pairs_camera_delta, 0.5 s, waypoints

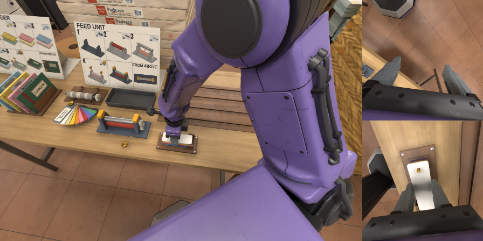R -21 66 633, 0 56 83, 14 -82 56, 39. L -516 181 316, 0 56 83, -89 38 -25, 94. Base. Head -27 56. Camera 617, 0 -56 -83

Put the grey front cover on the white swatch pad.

R: position x=+0 y=-2 z=-3 rotation rx=+0.0 ry=+0.3 rz=+0.4 grip=+15 | L: position x=+0 y=+0 z=+0 | base forward=+0 left=+0 turn_left=+0.0
